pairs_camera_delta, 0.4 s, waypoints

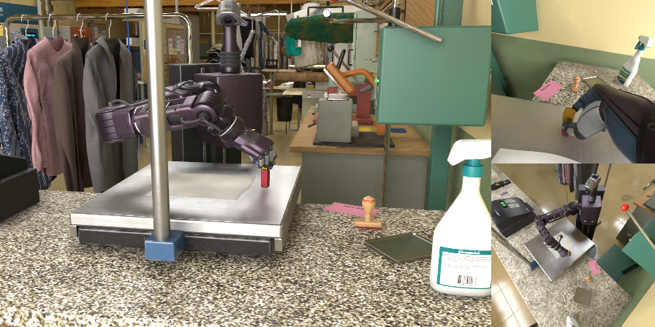R 47 3 1244, 21 72 66, 92 9 -39, 6, tips 13 25 104, 13 51 105, 5 37 55, -8 34 50, -18 34 45. Camera 1371, 0 -97 -22

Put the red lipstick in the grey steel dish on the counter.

position x=+29 y=-23 z=-23 rotation rx=+0.1 ry=+5.0 rz=+1.1 grip=-6 thumb thumb_x=+1 thumb_y=+14 thumb_z=-5 index index_x=+2 index_y=-14 index_z=-5 middle middle_x=+0 middle_y=+1 middle_z=-2 ring ring_x=+0 ring_y=+1 ring_z=-2 little little_x=+0 little_y=+1 little_z=-2
